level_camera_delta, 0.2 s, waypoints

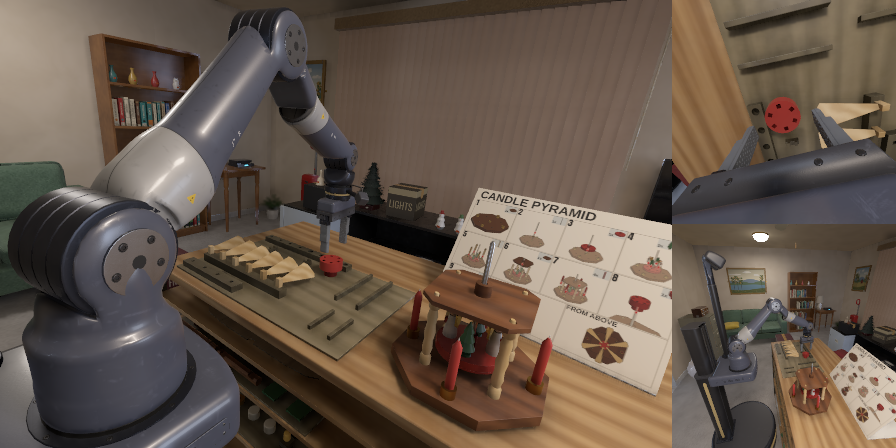R 18 307 821, 0 100 -1, -53 0 -85, 79. Base. Camera 1287, 2 30 95, 100 -7 0

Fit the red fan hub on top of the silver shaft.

R496512508501500500500 B500500500
